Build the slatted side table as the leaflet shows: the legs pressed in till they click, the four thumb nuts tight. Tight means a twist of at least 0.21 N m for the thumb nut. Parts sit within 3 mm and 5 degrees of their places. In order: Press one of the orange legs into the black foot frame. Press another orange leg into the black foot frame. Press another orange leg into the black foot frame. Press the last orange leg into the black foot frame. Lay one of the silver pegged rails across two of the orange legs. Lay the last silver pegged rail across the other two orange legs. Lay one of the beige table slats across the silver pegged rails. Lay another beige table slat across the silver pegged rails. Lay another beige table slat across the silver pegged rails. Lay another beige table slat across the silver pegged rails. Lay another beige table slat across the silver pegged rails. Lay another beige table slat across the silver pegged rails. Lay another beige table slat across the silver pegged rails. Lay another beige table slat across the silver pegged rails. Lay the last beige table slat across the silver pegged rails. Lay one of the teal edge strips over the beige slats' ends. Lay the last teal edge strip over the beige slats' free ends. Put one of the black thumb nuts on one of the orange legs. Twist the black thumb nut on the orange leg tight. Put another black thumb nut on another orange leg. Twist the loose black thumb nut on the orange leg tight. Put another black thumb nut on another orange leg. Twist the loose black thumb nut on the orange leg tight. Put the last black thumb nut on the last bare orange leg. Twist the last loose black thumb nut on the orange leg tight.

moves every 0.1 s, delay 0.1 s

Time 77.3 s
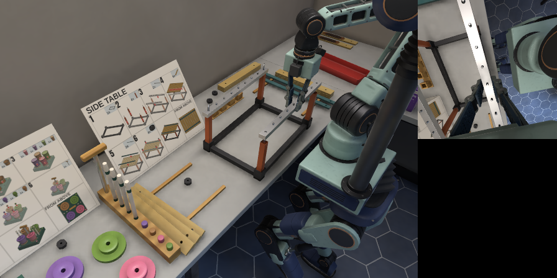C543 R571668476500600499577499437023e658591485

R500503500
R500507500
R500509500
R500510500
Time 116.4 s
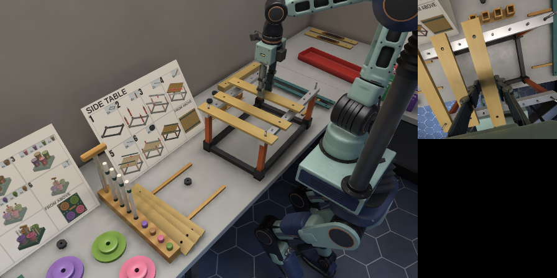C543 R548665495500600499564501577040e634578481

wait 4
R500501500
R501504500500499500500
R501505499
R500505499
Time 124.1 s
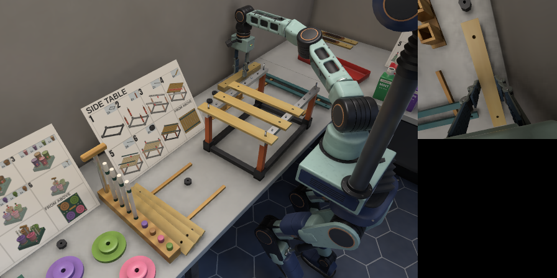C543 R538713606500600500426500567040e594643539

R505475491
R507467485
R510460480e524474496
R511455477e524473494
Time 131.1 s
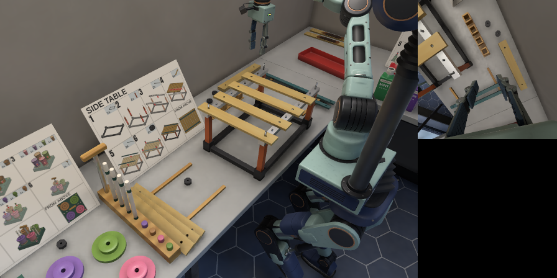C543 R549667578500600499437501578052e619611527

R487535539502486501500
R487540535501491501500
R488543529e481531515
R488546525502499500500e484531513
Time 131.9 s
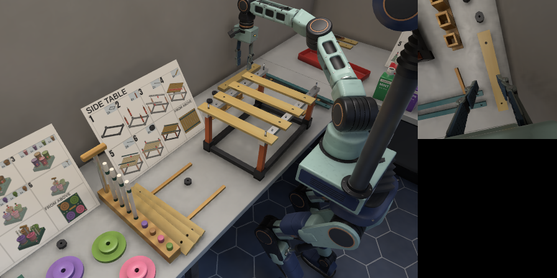C543 R540701602501600499426501567052e600634537

R495521512
R496513507
R498508504
R498504502
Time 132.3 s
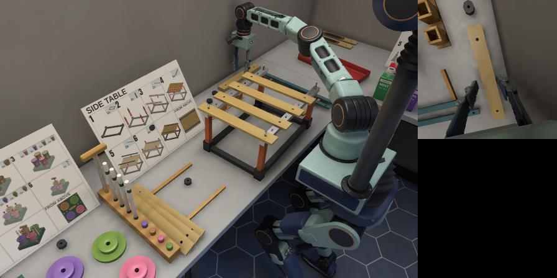C543 R538709606500600499426500567052e594641538

R499501501
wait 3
R500500500
hold
hold
R500505500
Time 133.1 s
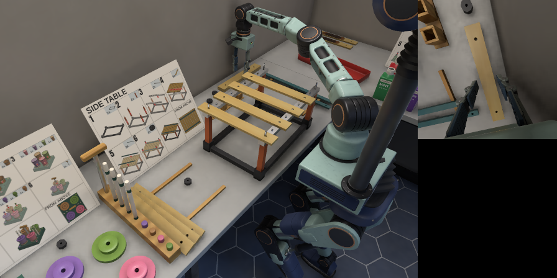C543 R537710606500600500426500567052e594642538

R500510500
R500511501
R501508501
R500506500
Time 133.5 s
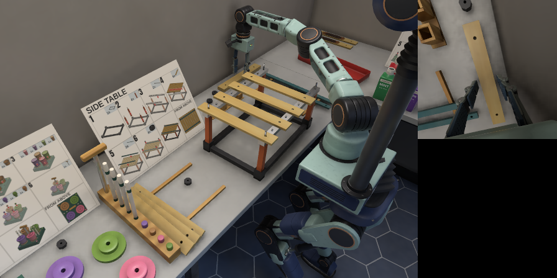C543 R538713607500600500426500567052e594643539

R500504500
hold
hold
R500500500500500500460
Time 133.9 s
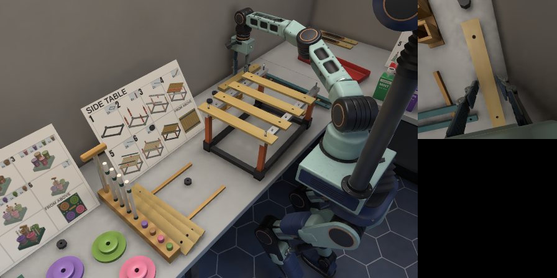C543 R538715607500600500426500567052e594644539

R500500500500500500460
R500500500500500500460
R500500500500500500460
hold
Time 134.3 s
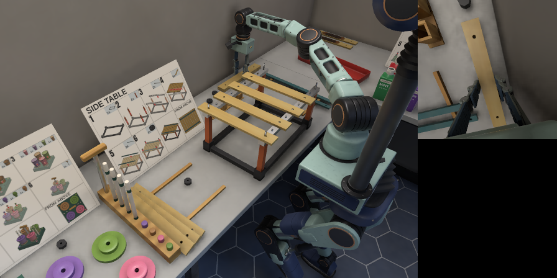C543 R538715607500600500426500567040e594644539

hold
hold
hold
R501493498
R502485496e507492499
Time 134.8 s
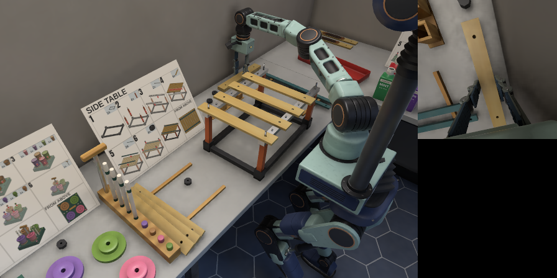C543 R538715606500600500426500567040e594644539

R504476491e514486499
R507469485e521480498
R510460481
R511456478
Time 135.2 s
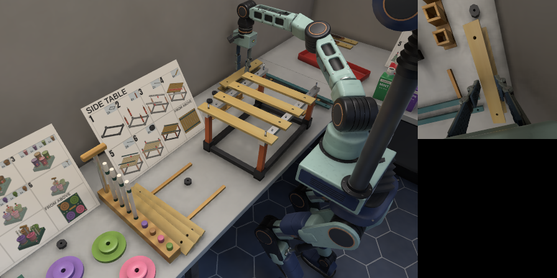C543 R540703602500600501426500567041e600638538

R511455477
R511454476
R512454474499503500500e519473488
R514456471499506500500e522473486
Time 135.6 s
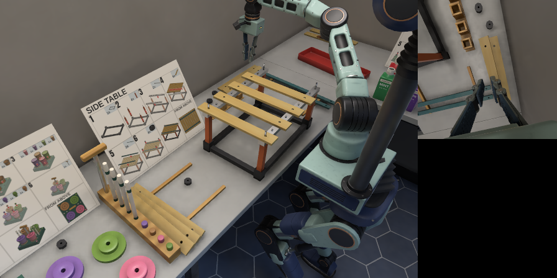C543 R545681590500600501427499568006e613621533

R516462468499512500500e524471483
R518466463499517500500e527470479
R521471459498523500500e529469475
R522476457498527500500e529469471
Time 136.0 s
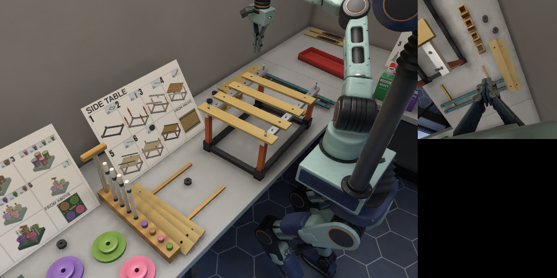C543 R552667577500600501441499581000e622611526

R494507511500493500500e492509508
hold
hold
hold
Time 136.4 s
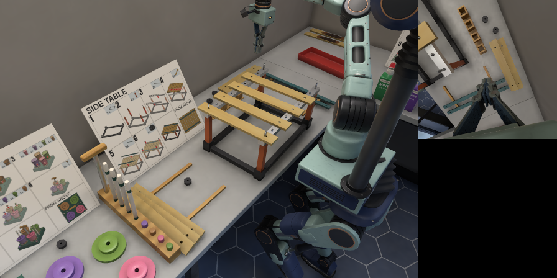C543 R552668578500600500441500580000e623609525

hold
R499498504501499501540
R501492506503497502540
R502494511506495504540
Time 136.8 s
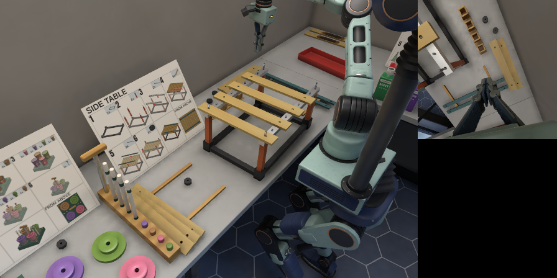C543 R552667578498600502440497580004e624609525

R502503516508493506540
R501514520508492507530
R498523521508492508500
R496533521507493507500e519520508
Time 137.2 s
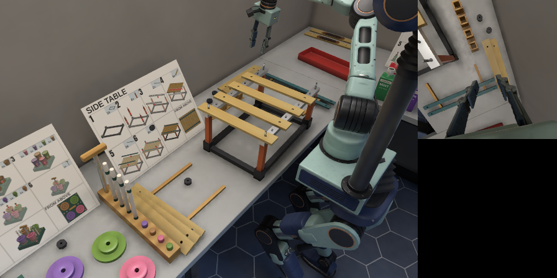C543 R552671586487598514432481571052e632611525

R494540519506494506500
R492544516504496504500
R491545513502498503500
R490546511e497524513
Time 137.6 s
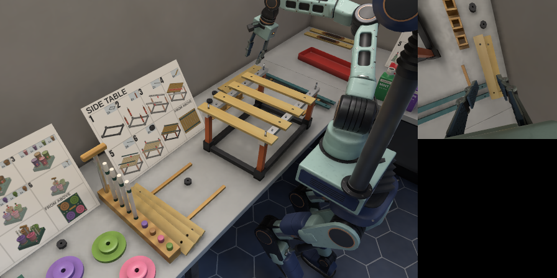C543 R549690594480596518429473565052e635621530

R491544510e495524513
R492539508501500500500e494520510
R494529506e495514507
R495520503
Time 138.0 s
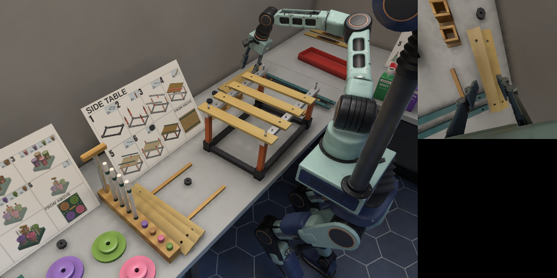C543 R546705597480596519428472564052e633628534

R497513503
R498508502
R499506501
hold
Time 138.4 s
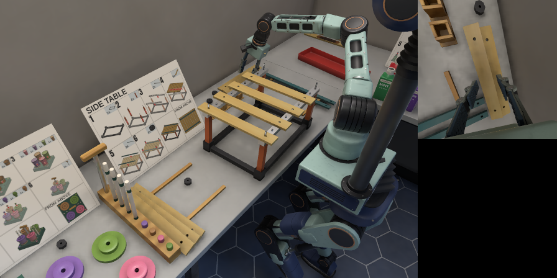C543 R545711598480596519429472564052e631632535

hold
hold
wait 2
R500505500499500500500
R499510500
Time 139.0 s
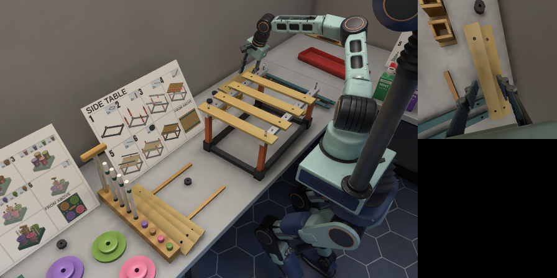C543 R545711598480596519429472564052e631632535

R499511501499500500500
R499508501
R499505501
R499504501
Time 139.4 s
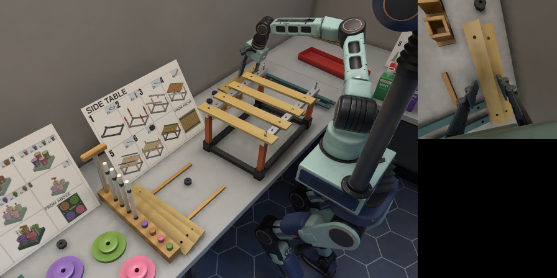C543 R544715598480596518429473565052e630634536

hold
hold
R500500500500500500460
R500500500500500500460
